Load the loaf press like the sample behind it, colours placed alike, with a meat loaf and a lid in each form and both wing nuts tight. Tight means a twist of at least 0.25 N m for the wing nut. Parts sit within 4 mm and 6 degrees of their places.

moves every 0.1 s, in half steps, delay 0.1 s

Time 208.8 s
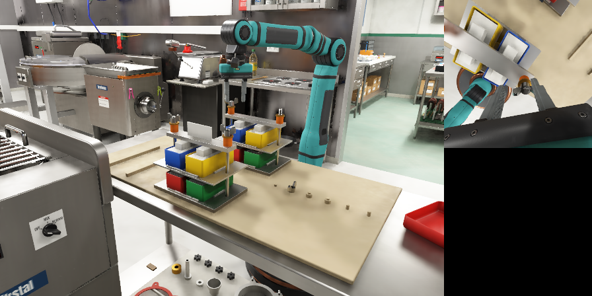C519 R511555542501600500402501480048

R514498548500476502500
R527498537500476500500
R537498523500476500500
R538498503500476500500
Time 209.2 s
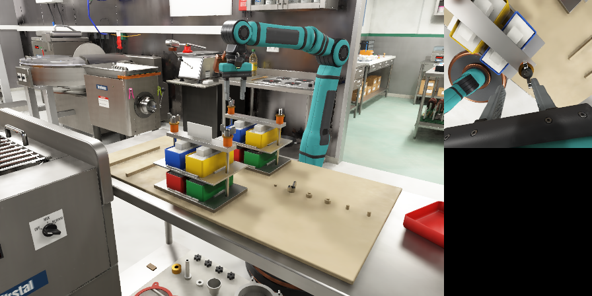C519 R513556550500600499406500465049

R532496487500476500500
R527498475502476500500
R519498469500474500500
R505500464500474500500
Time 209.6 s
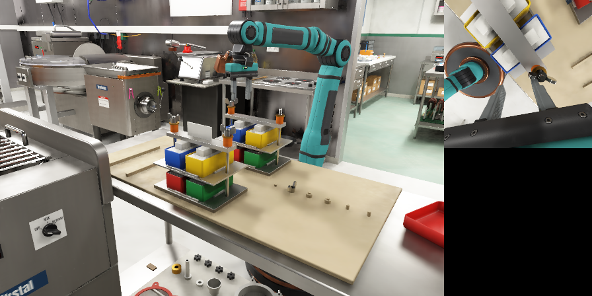C519 R518556547500600500413500451048

R487500466500476500500
R471502475500476500500
R460500487498476500500
R460500507498474500500
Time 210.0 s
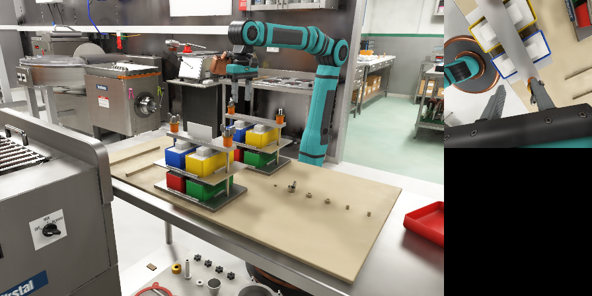C519 R517556542500600501420500439047

R463498525498476500500
R469498537500476500500
R471498543500476502500
R487498548500476502500
